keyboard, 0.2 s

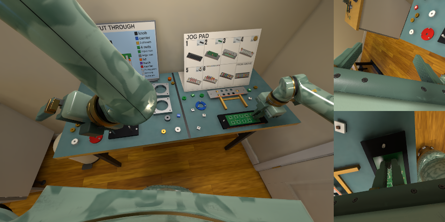R 450 515 320, -2 100 2, 14 2 -99, 11. L -232 264 144, -85 53 7, 53 83 17, 110. Base. Camera 1311, 0 83 56, 100 0 0

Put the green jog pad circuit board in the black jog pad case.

R> f1 w1 k1 x10
